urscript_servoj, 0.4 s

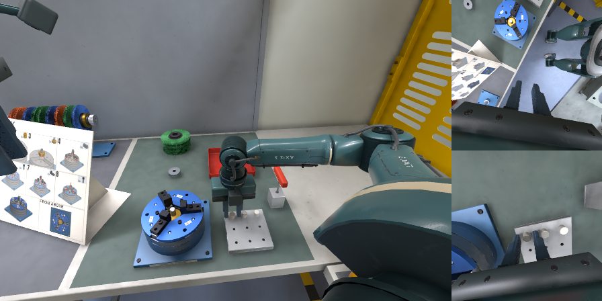R joints 62 66 -76 113 -105 84 77, 397 -302 37, 0 0 -100, -51 -86 0, 25. L joints 132 17 -99 88 -51 96 -36, 399 31 379, 0 0 -100, -96 27 0, 22. Torso joints 420. Base. Head -37 34. Camera 100 -53 516, 66 -50 -57, -60 -80 0
servoj([1.0880, 1.1554, -1.3308, 1.9792, -1.8263, 1.4614, 1.3444]) # right
rq_move(196) # right
servoj([2.3006, 0.3043, -1.7326, 1.5305, -0.8845, 1.6726, -0.6364]) # left
rq_move(204) # left
set_torso([0.420])
set_base([0.000, 0.000, 0.0000])
set_head([-0.6478, 0.6020])

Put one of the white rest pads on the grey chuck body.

servoj([1.0829, 1.1546, -1.3340, 1.9801, -1.8357, 1.4545, 1.3478]) # right
rq_move(254) # right
set_base([0.000, 0.000, 0.0001])
